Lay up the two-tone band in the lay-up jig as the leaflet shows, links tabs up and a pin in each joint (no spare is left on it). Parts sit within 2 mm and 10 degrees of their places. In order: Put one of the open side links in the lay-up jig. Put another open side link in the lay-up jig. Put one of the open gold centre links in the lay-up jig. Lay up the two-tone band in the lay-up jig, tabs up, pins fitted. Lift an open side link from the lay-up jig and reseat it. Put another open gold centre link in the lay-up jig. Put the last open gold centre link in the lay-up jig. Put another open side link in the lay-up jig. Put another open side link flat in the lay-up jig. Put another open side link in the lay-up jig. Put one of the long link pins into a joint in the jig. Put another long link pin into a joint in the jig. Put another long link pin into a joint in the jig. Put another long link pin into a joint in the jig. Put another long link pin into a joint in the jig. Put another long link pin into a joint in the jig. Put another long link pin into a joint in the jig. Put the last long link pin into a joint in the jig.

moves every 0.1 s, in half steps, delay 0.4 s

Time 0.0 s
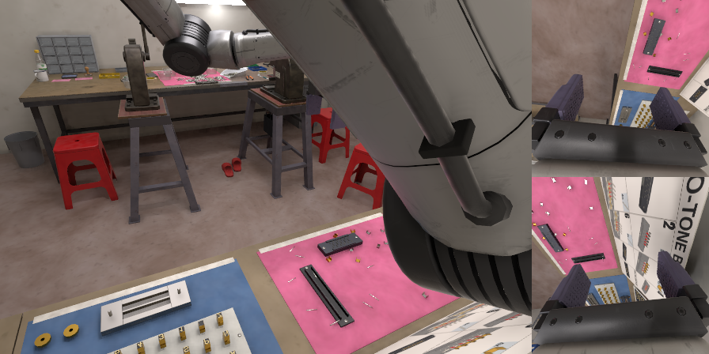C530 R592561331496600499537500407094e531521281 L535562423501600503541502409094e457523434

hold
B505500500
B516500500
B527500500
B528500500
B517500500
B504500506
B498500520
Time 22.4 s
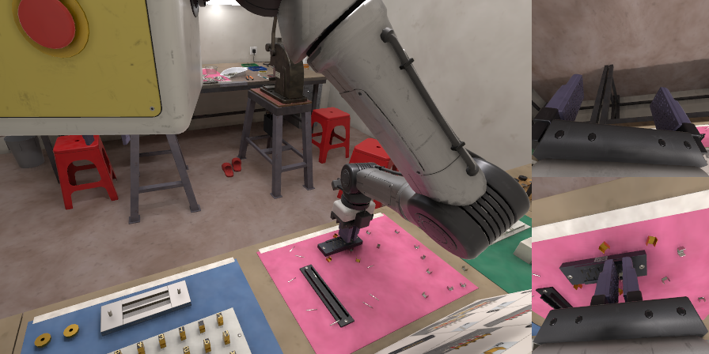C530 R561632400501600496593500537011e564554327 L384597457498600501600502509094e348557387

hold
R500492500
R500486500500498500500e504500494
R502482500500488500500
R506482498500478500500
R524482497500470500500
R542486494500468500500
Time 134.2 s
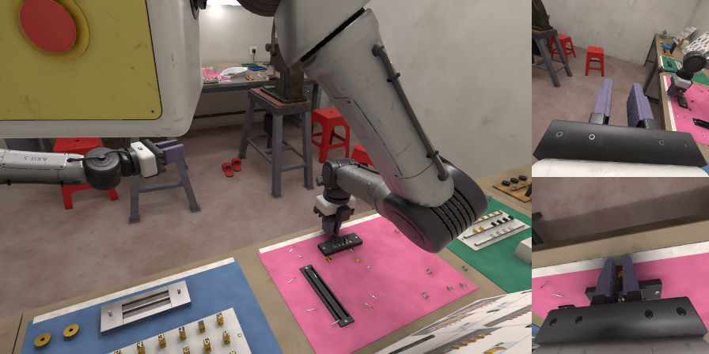C530 R552635409501600496593501537010e560560336 L449585427576498565565500424024e337561371

R500464500
R502464500
R502476496
R507480482
R513482469
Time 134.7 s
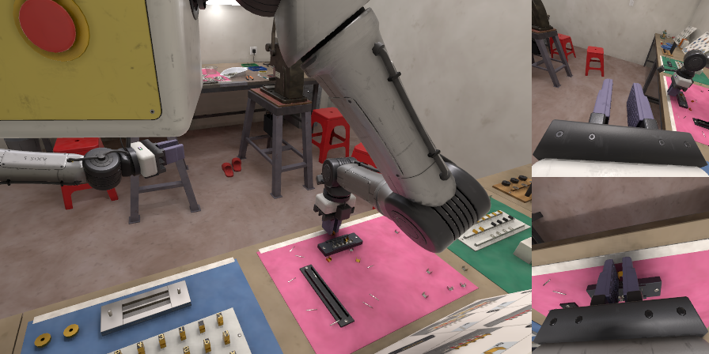C530 R552632409501600496593501537010e560560335 L448585427576498565565500424024e337561371

R518492463e508482464
R516502463
R511508475
R505510488
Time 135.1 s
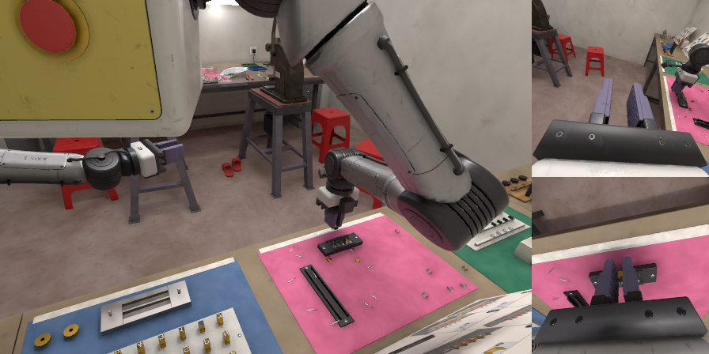C530 R553627407501600496593501537010e563557333 L448585427576498565565500424024e337561371

R502510498
R500510500
R500508500
hold
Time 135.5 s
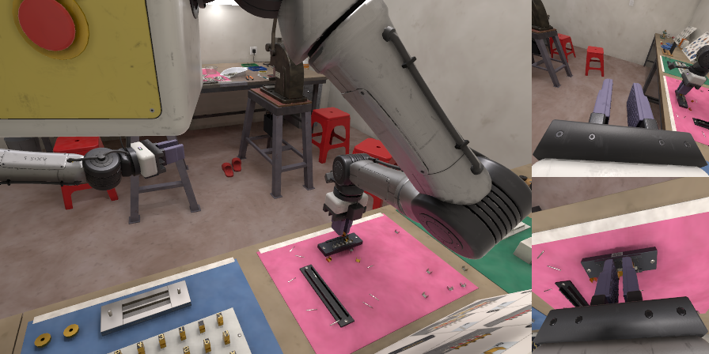C530 R556627400501600496593501537010e565553327 L449585427576498565565500424024e337561371

R500502500
hold
hold
hold
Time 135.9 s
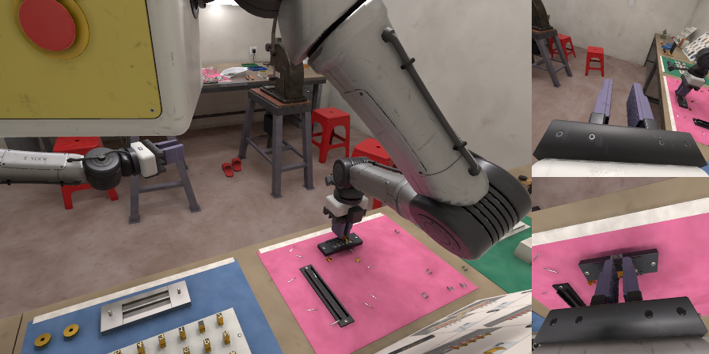C530 R556629400501600496593501537010e564554327 L449585427576498565565500424024e337561370

R500502500
R500504500
R500506500
R502508500
R502506500
R500504500
hold
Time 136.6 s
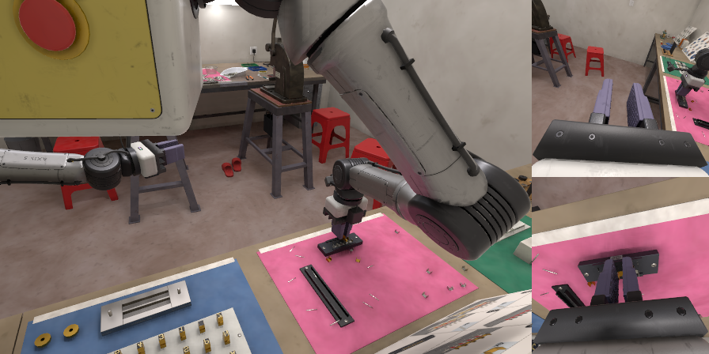C530 R556630400501600496593501537010e564554327 L449585427576498565565500424024e337561370

hold
hold
hold
hold
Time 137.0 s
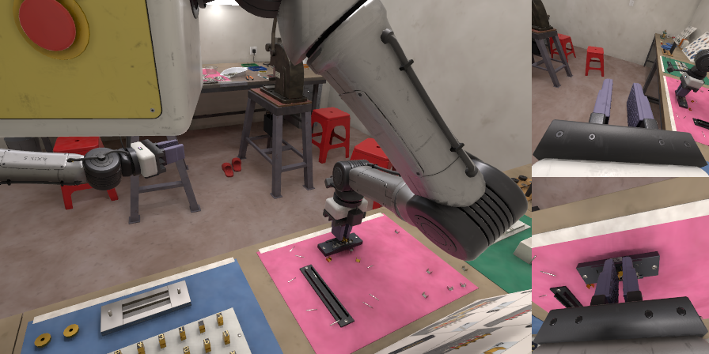C530 R556631400501600496593501537010e564555327 L449585427576498565565500424024e337561370

hold
R502500498
hold
hold
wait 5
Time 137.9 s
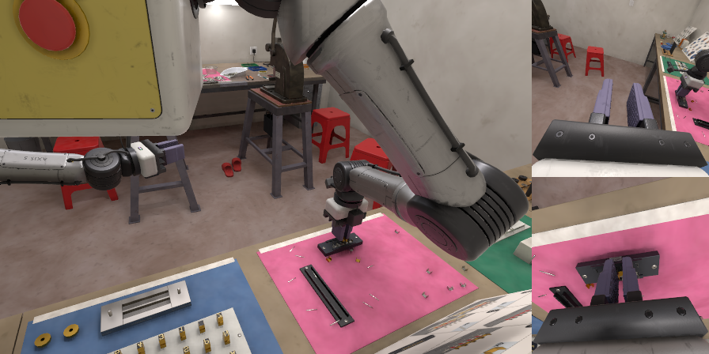C530 R556631400501600496593501537010e564555327 L449585427576498565565500424024e337561370

hold
R500502500
R500504500
hold
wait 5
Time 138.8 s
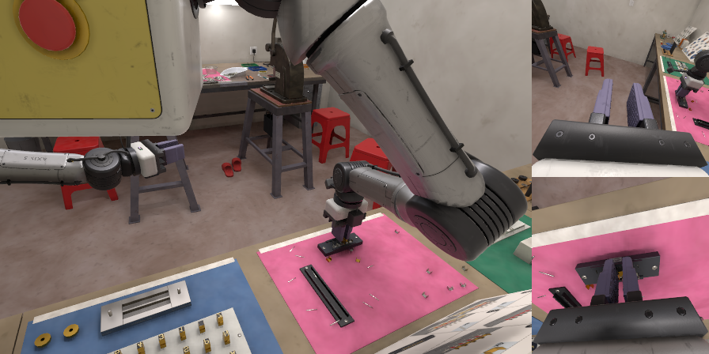C530 R556631400501600496593501537010e563555327 L449585427576498565565500424024e337561370

hold
hold
R500502500
hold
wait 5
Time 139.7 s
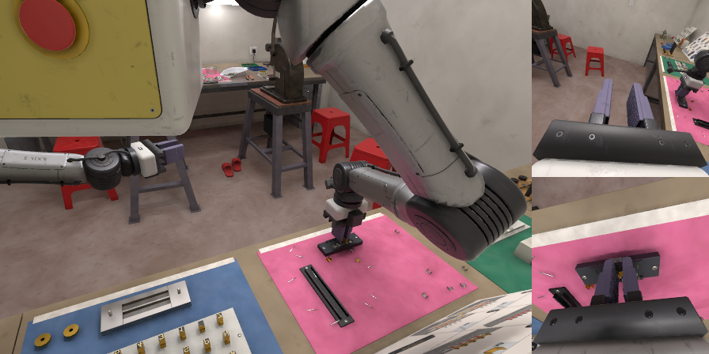C530 R556631400501600496593501537010e563555327 L449585427576498565565500424024e337561370

hold
hold
R500500502
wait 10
R498500500
R498500500500500500508
hold
hold
hold
hold
hold
hold
hold
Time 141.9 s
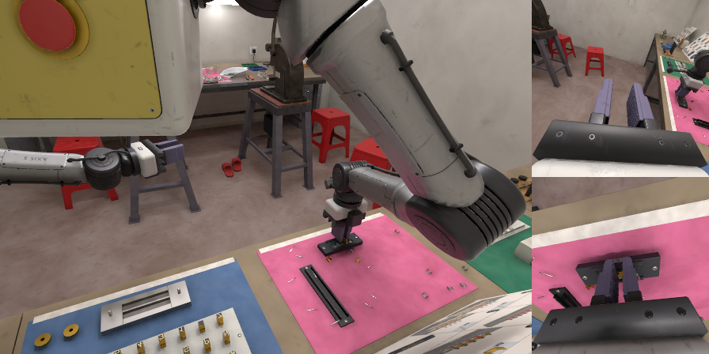C530 R556632400501600496593501537010e563555327 L449585427576498565565500424024e337561370

R500492500
R500486498500502500500
R502484498500512500500
R504484496500526500500
R507484486500534500500
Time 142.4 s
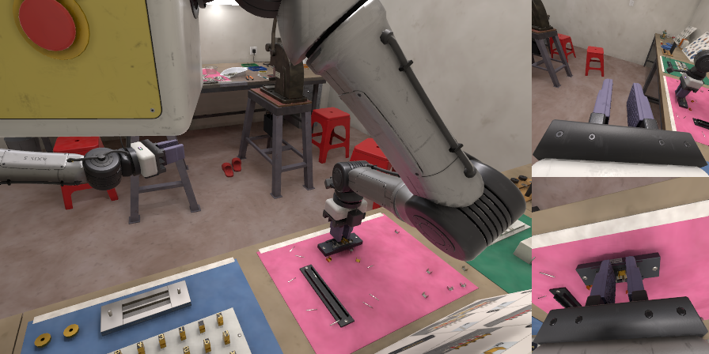C530 R556631400501600496593501537018e563555327 L449585427576498565565500424024e337561370

R515484471500536500500
R520490461500538500500
R524498457500540500500
R522504457500538500500
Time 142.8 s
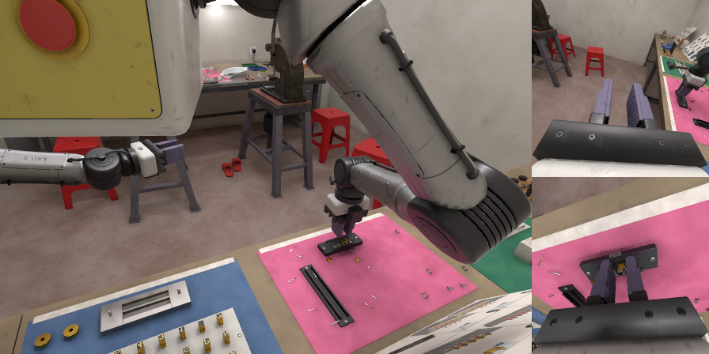C530 R556628399500600496597500525018e563555326 L449585427576498565565500424024e337561370

R522508459500538500500
R518516465500538500500
R515520471500538500500
R507518484500536500500
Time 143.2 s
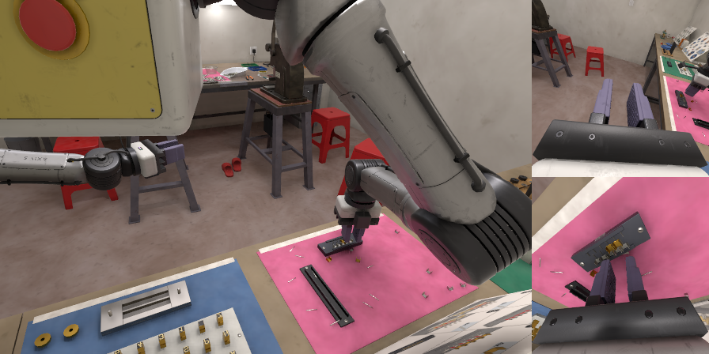C530 R560626390499600496600501497018e560554317 L449585427576498565565500424024e337561370

R502514494500530498500
R500512500500518498500
R500510500
R502508500
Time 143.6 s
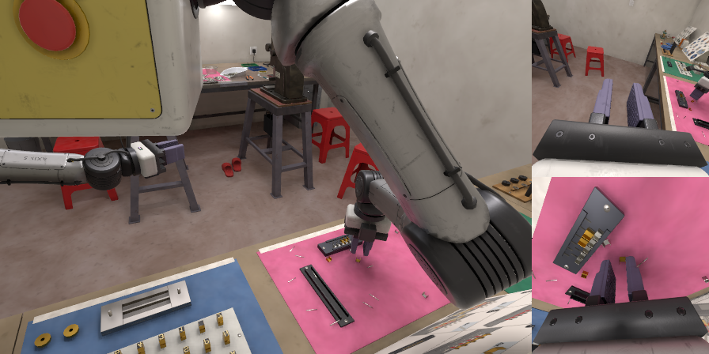C530 R563629383498600497595501469018e555555310 L449585427576498565565500424024e337561370

R500506500
hold
hold
hold
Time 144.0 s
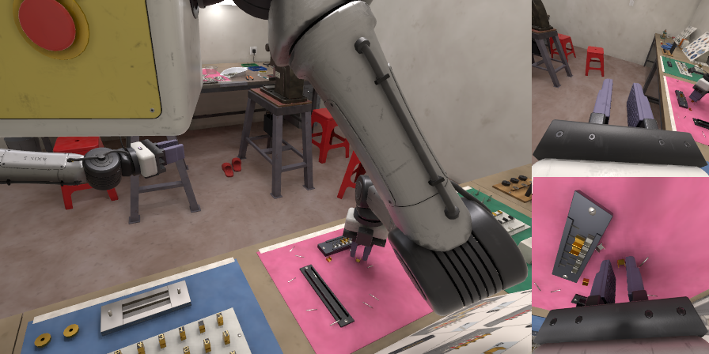C530 R563632383498600497591500458018e551558310 L449585427576498565565500424024e337561370

R502504500
R502510500
R500512500
R500510500
R500506500
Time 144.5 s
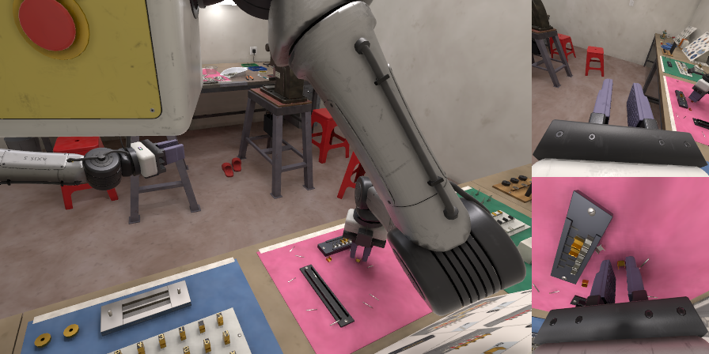C530 R563632383498600497591500458018e551558310 L449585427576498565565500424024e337561370

R500504500
hold
hold
R500500500500500500497
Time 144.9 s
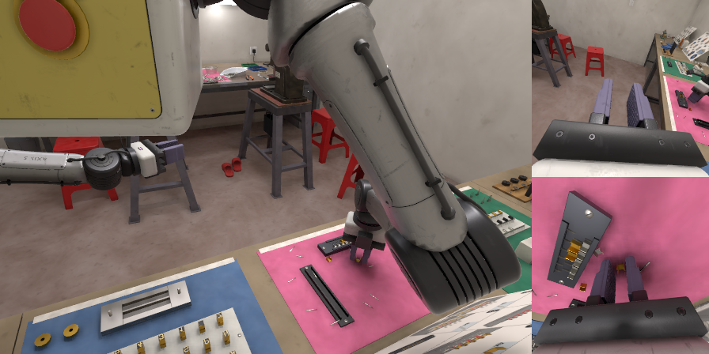C530 R563634383498600497591500459018e551559311 L449585427576498565565500424024e337561370

hold
hold
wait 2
R500500500500500500497
hold
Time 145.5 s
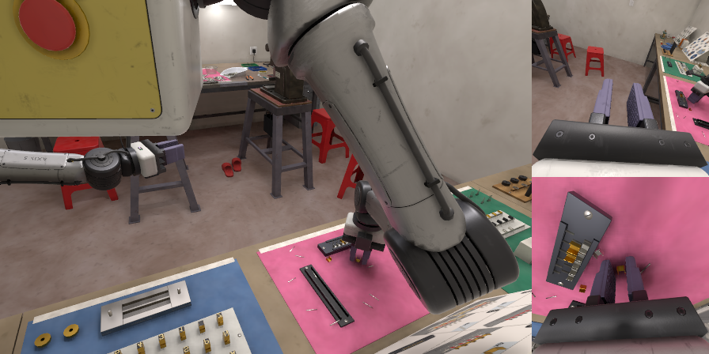C530 R563635383498600497591500459018e550559311 L449585427576498565565500424024e337561370

R500500500500500500497
hold
hold
hold
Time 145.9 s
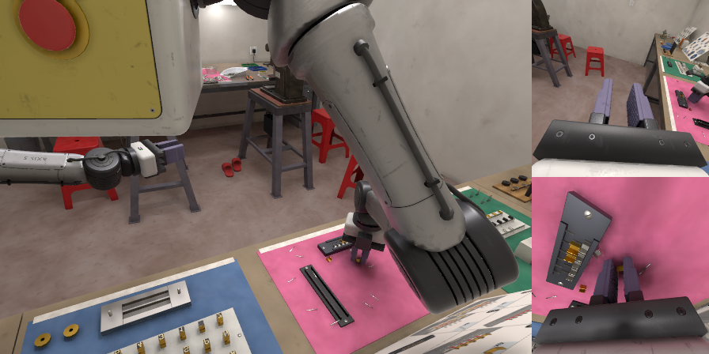C530 R563635383498600497591500459012e550559311 L449585427576498565565500424024e337561370

hold
R500486500
R500472502500498500500
R502472502500488500500e512490493
R500480502500476500500
R492480508500466500500
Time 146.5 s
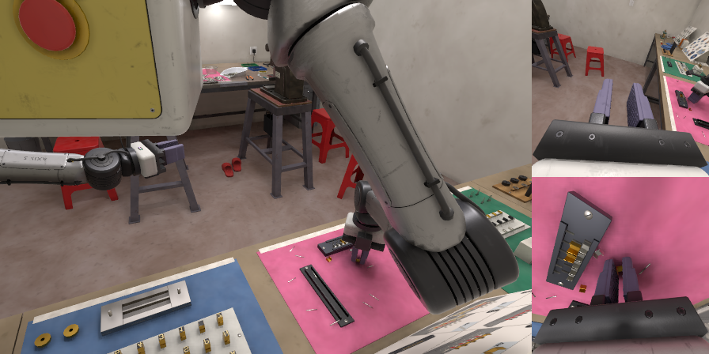C530 R563635383498600497591500459010e550559311 L449585427576498565565500424024e337561370

R485478517500462500500
R479482527500462500500
R473488531500462500500
R471494533500460502500
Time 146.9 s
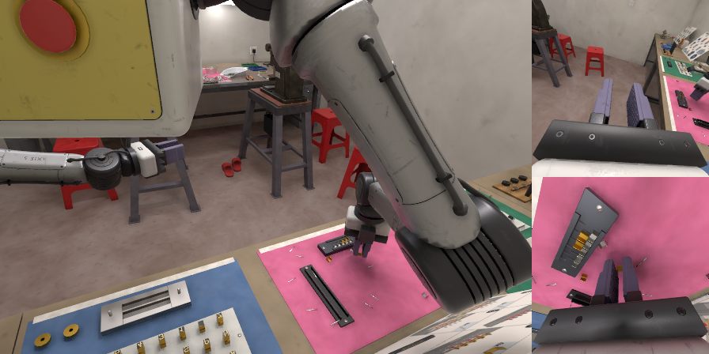C530 R563629383499600497595500470010e553557310 L449585427576498565565500424024e337561370

R471500533498462502500
R475502531500462500500
R479504527500462500500
R487508515500464500500
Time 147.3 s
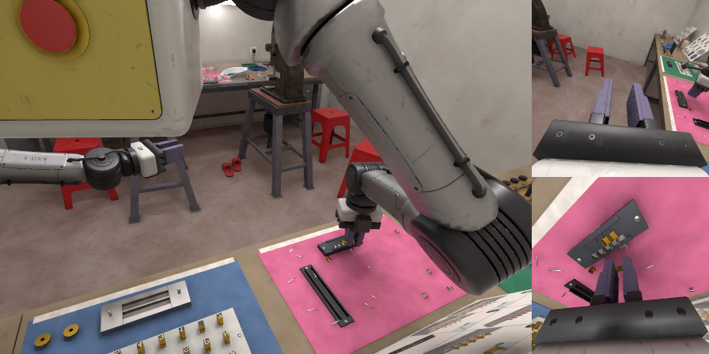C530 R559626389500600497600500498010e559554314 L449585427576498565565500424024e337561371

R492508508500470500500
R496508502500482500500
R500508500
R500508500
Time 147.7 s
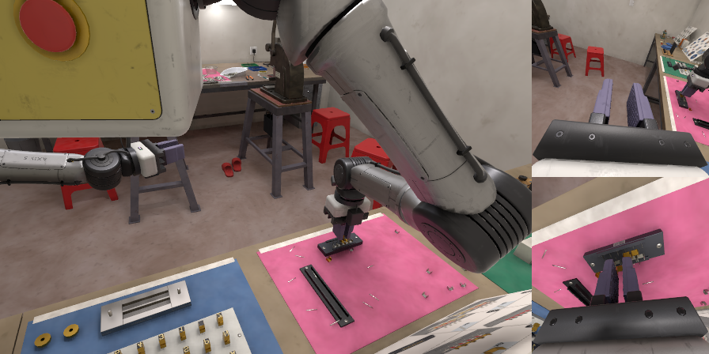C530 R555627396501600496596500527010e563554321 L449585427576498565565500424024e337561370

R500506500
hold
hold
hold
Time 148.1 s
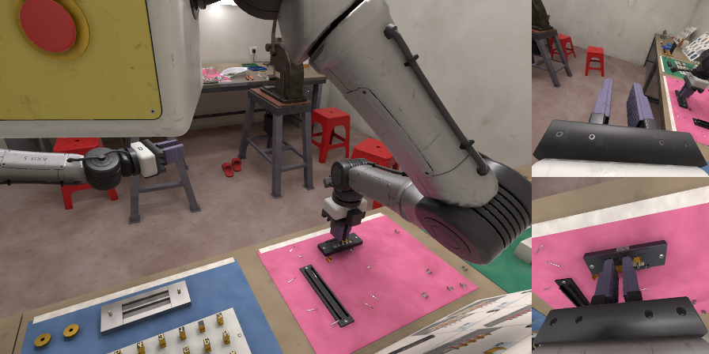C530 R554628397501600496593500537010e565553324 L449585427576498565565500424024e337561370

R500502500
R500506500
R500508500
R500506500
R502506500
hold
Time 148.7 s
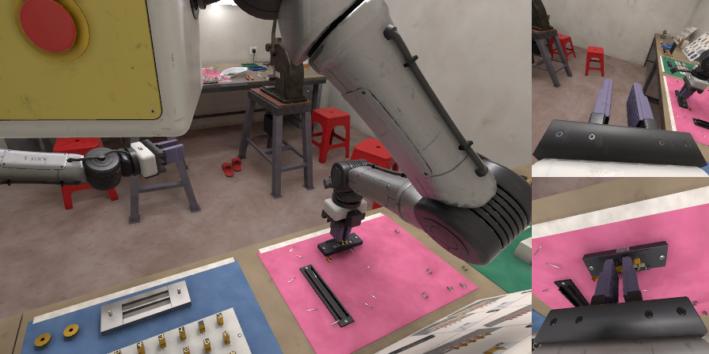C530 R554629397501600496593500537010e564553324 L449585427576498565565500424024e337561371

R500502498
hold
hold
hold
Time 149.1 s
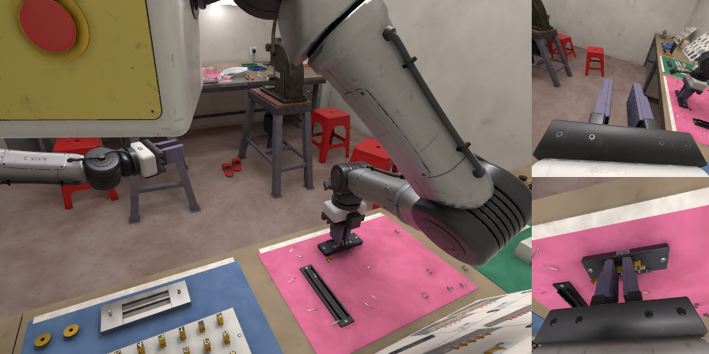C530 R554631397501600496593500537010e564554324 L449585427576498565565500424024e337561371

hold
hold
R502500500
hold
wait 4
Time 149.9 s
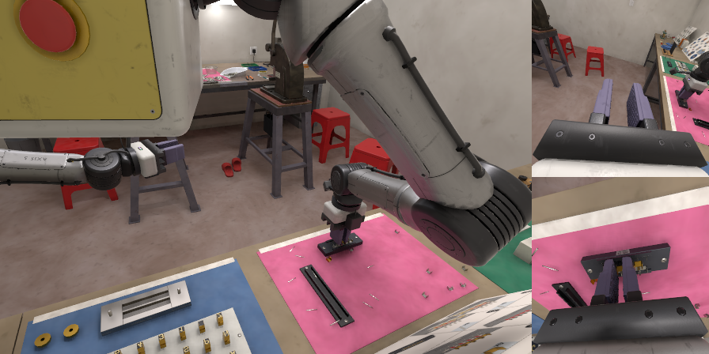C530 R554631397501600496593500537010e564554324 L449585427576498565565500424024e337561371

hold
hold
R500502500
hold
R500504500
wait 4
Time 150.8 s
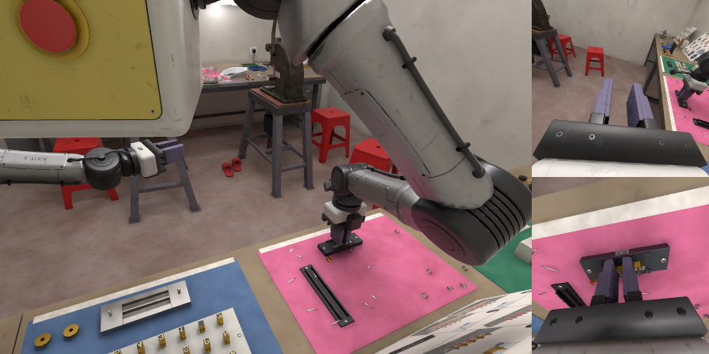C530 R555631397501600496593500537010e564554324 L449585427576498565565500424024e337561371

hold
hold
hold
hold
hold
R500500500500500500508
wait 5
R498492500
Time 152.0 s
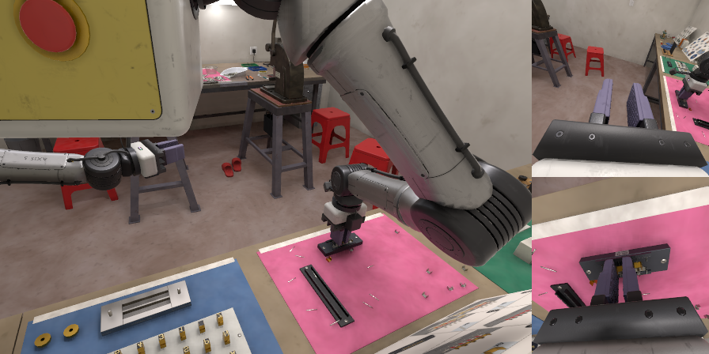C530 R555632397501600496593500537012e564554324 L449585427576498565565500424024e337561371

R498486500500498500500
R498484494500494500500
R493484484500490500500
R484488461500488500500
R475494441500486500500
